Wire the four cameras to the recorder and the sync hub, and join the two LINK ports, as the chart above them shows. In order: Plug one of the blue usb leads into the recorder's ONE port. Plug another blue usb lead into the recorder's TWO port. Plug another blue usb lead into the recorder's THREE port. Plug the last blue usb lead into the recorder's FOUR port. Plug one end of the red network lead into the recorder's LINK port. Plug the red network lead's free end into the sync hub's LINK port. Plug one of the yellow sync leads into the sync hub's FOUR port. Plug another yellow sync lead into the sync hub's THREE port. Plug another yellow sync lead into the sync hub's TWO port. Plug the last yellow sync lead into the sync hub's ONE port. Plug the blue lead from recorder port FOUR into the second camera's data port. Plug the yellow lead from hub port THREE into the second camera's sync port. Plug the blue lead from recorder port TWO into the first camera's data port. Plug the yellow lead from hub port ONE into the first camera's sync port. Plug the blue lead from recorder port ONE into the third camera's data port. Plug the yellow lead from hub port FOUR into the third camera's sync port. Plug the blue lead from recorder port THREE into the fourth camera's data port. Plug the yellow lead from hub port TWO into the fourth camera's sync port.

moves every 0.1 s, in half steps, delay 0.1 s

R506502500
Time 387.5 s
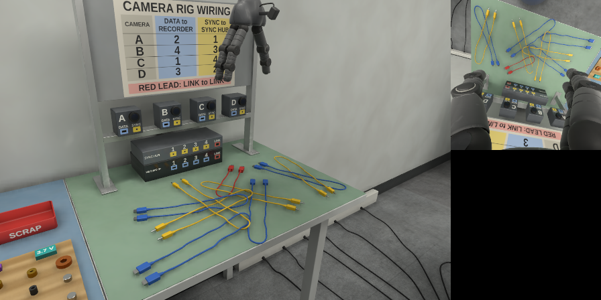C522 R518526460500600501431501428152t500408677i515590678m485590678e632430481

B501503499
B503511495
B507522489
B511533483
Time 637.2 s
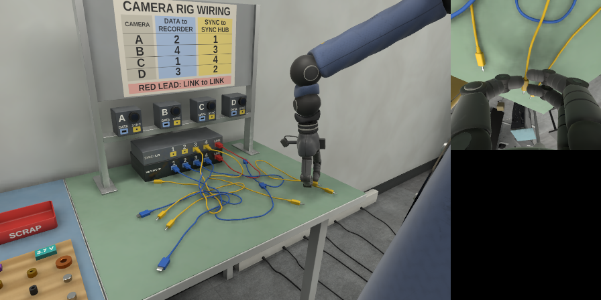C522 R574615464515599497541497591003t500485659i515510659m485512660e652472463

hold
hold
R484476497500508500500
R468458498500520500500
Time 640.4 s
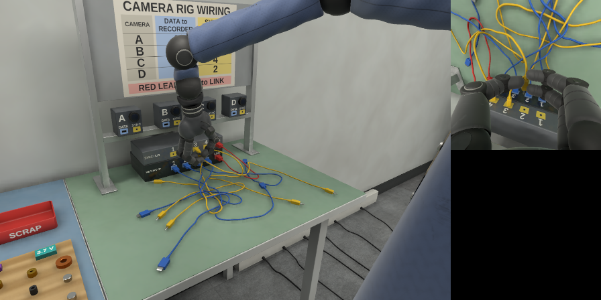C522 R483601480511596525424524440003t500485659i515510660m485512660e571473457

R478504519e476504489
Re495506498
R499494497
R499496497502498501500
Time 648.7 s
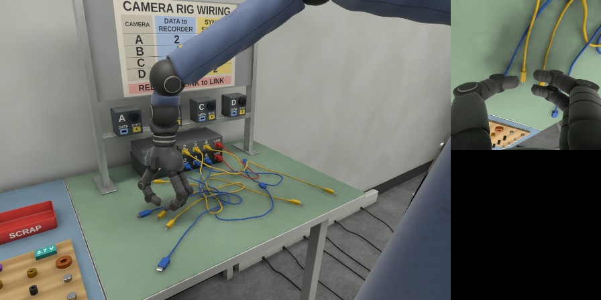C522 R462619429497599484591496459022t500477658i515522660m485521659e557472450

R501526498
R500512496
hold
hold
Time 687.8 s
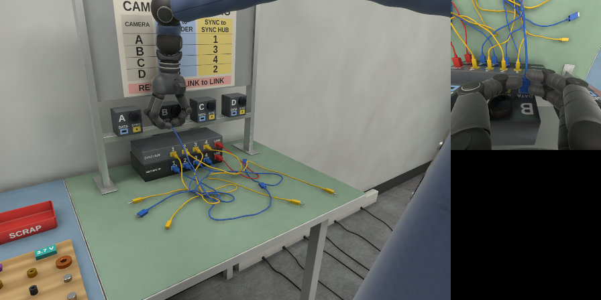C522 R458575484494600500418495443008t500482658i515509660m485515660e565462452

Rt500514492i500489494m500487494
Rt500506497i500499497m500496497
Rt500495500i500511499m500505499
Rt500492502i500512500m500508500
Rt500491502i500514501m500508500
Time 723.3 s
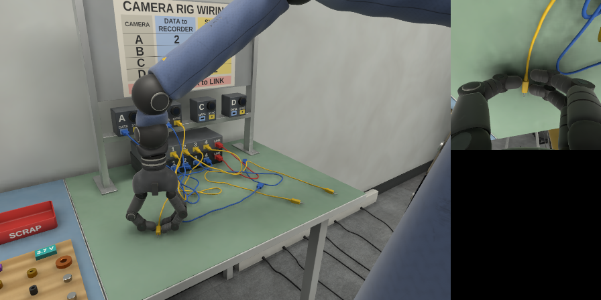C522 R461623413501600493598500519010t500483658i515515660m485515660e544470442

Rt500499500i500496501m500499500
Rt500498500i500496501m500501500
Ri500495500
Ri500495500
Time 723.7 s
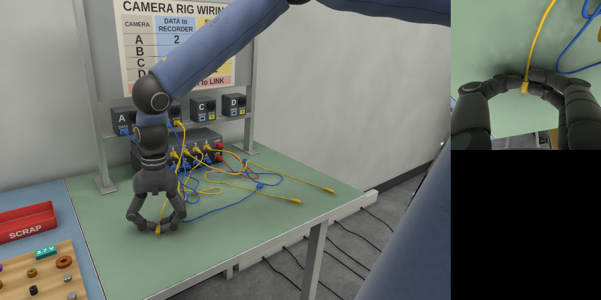C522 R461623413501600493598500519008t500482659i515511660m485514661e544470442

Ri500495500
Rt500502500i500499500m500499500
Rt500508496i500496497m500494497
Rt500514493i500492495m500489495
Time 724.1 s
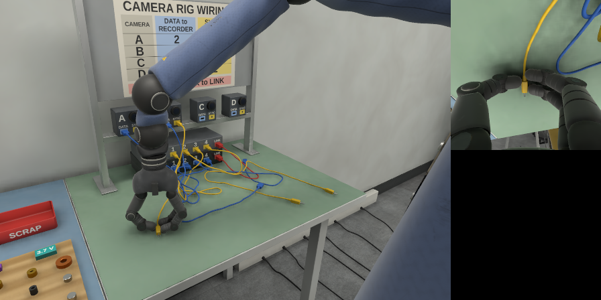C522 R461623413501600493598500519007t500482659i515508660m485515661e544470442

Rt500517490i500488492m500486492
hold
R499494497i500487493
R499488497m500487493
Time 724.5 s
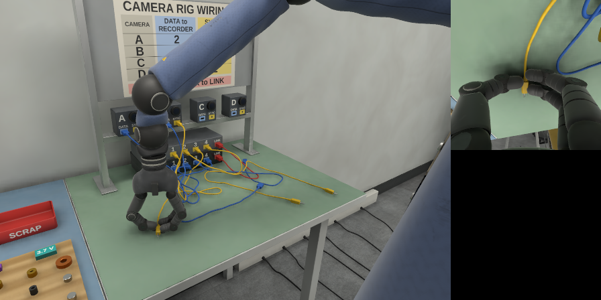C522 R461623413501600493598500519004t500484658i515508660m485513660e544470442

R498480499
R498474499
R497466501
R497464503
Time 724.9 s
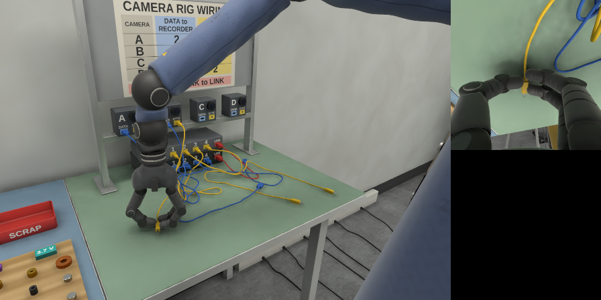C522 R461619413501600493598500519003t500484658i515508660m485513660e545466442

R497476501
hold
hold
hold
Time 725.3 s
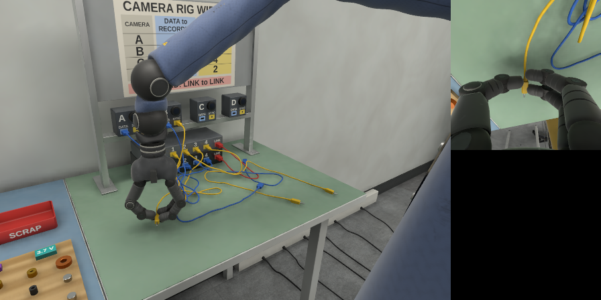C522 R461615414501600493598500519003t500484658i515508660m485513660e546465442

hold
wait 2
R498474499501510498500
R497452501501522498500
R498440505500538496500
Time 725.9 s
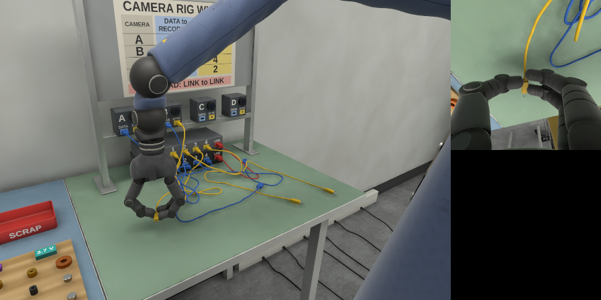C522 R461610414501600493599499511003t500484658i515508660m485513660e547462442

R498438508501552494500e517484506
R498438514499566493500e518490508
R494440517499574493500e519498511
R492444523497576492500e518506513
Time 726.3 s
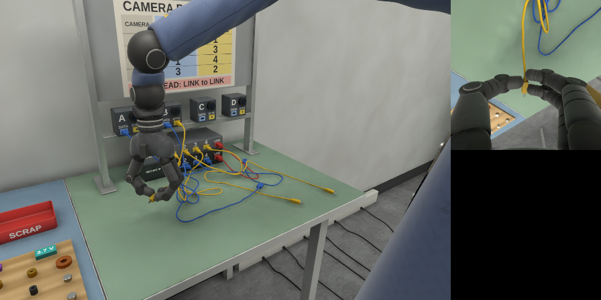C522 R460597417502600492593495465003t500484658i515508660m485513660e553459444

R493448525497576492500
R492454527497578492500
R491458529494580493500
R490460531494578495500
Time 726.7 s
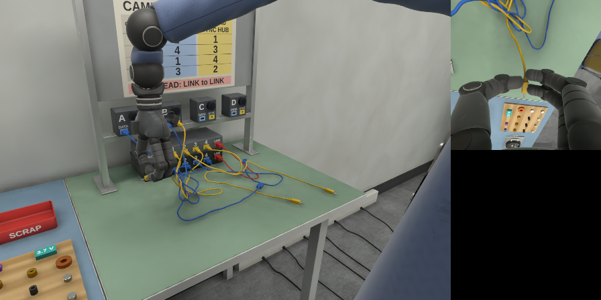C522 R458587424501599488557489419003t500484658i515508660m485513660e558462448

R489462533494576495500e525520518
R489464534493578497500e527520519
R487468538492578498500e532524521
R487470543492578498500
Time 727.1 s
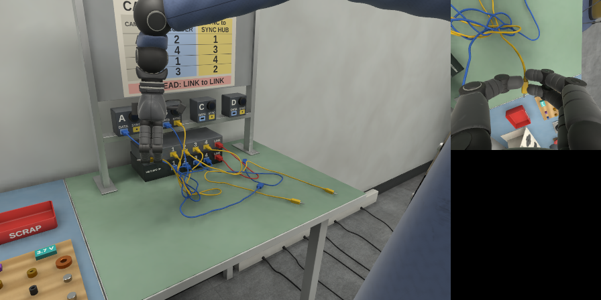C522 R456581431496599484510484402003t500484658i515508660m485513660e563465452

R484472543494578499500
R483476547493578501500
R479480550492576503500
R479482554494572504500
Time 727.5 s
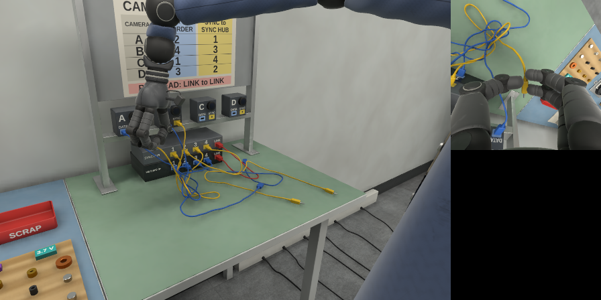C522 R452575443484597483448478418003t500484658i515508660m485513660e573473457

R478488554497564503500e514520508
R473492554498550504500
R473498549498536504500
R472506547499520502500
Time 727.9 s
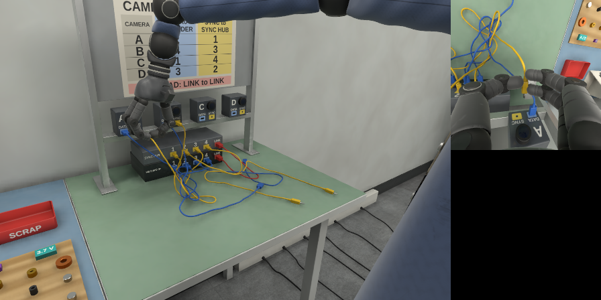C522 R446574455477597488421474444003t500484658i515508660m485513660e574476458

R475508539
R486504522t500514492i500488494m500488494
R496500505t500511494i500491495m500490495
hold
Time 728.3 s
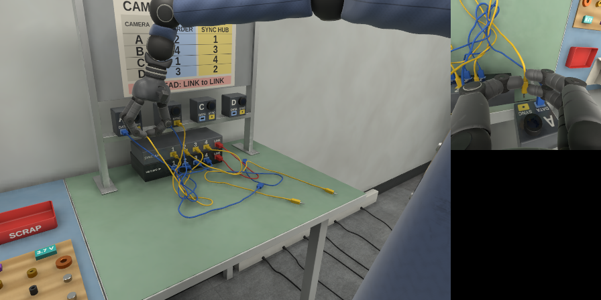C522 R443576461477597489419474447003t500484658i515508660m485513660e571478457

R500496496502500501500
hold
hold
hold
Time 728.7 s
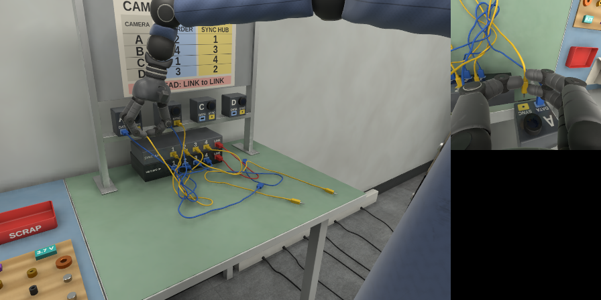C522 R443576461476597489420474446004t500484658i515508660m485513660e571478457

hold
R495494506498500499500
R489492515496498498500
R485494518
R486496516
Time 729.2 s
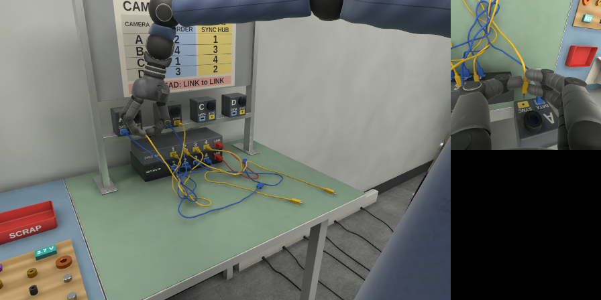C522 R441575463477596487420474446004t500484658i515508660m485513660e568478456

R490496513
R492498507
R495502506
R495502506
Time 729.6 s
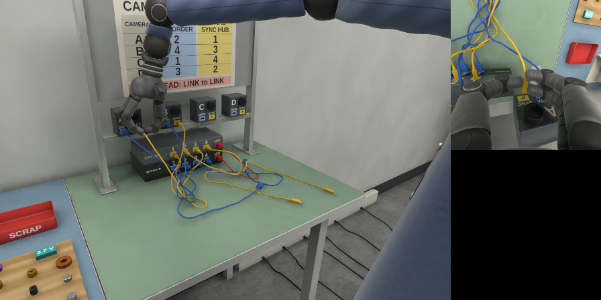C522 R439575466477596487420474446004t500484658i515508660m485513660e565478455

R496500505
R495498502
R497496501t500513493i500490494m500489495
R497496501m500489494
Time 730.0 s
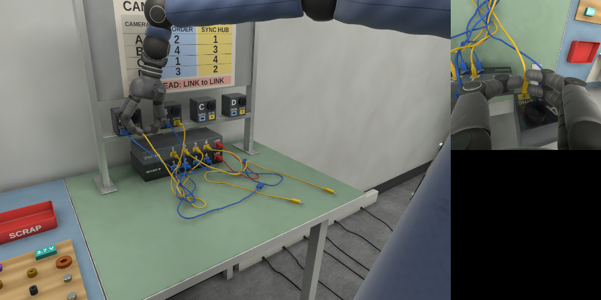C522 R439576468477596487420474446004t500484658i515508660m485513660e564478455

Rt500515491i500488493m500487493
Rt500516490i500487492m500486492
hold
hold
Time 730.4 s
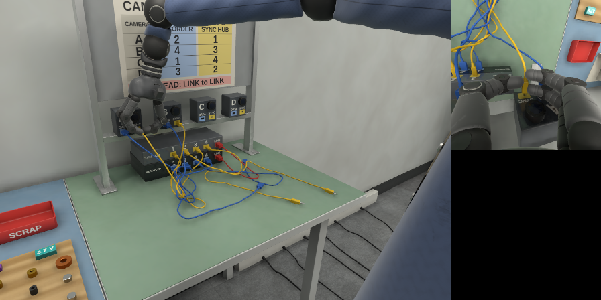C522 R438576468477596487420474446003t500484659i515507660m485513660e564478455

R497496503
R493496506
R492496507
R492496507
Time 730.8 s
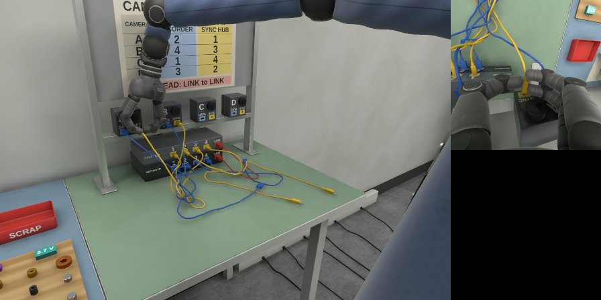C522 R438576469477596487420474446003t500484659i515507660m485513660e563478454

R491496511
R491496511
hold
hold
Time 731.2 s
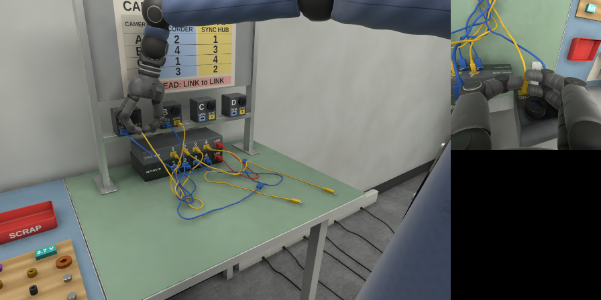C522 R437575470477596487420474446003t500484659i515507660m485512660e562478454

R497496501
R502496495
hold
R501496494
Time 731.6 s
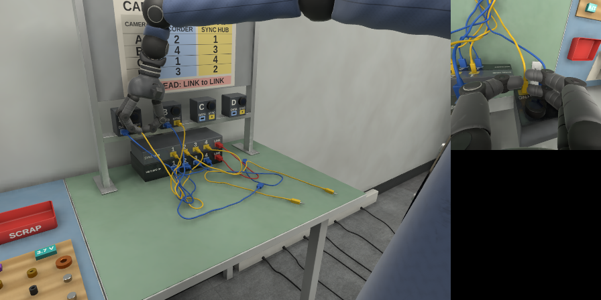C522 R437576470477596487420474446003t500484659i515507660m485513660e563478454

hold
hold
Rt500515491i500489494m500488494
Rt500506496i500499497m500496497
Rt500496499i500511500m500506499
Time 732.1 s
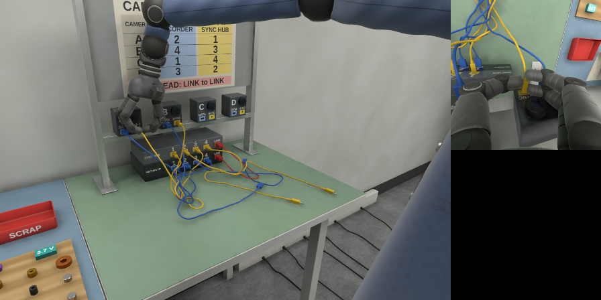C522 R437575470477596487420474446003t500484659i515507660m485513660e563478454

Rt500493500i500512500m500509500
Rt500492500i500514501m500509500
Ri500507501m500505501
Rt500498500
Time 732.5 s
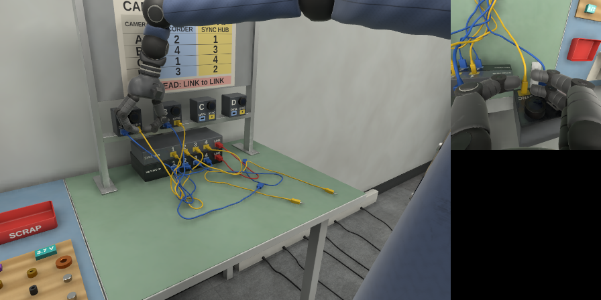C522 R437575469477596487420474446019t500478658i515519660m485520660e563478454

hold
hold
Rt500501500
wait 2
R512488483t500498500i500503500m500502499e505494502
R526480468e528486511
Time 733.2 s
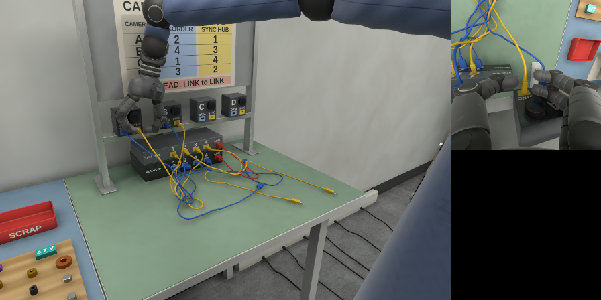C522 R437575469477596487420474446023t500477658i515522660m485522660e563478454

R546474453501504498500i500502500m500502500
R566476447501508498500
R586478451502514496500
R602484459502522495500e589490527
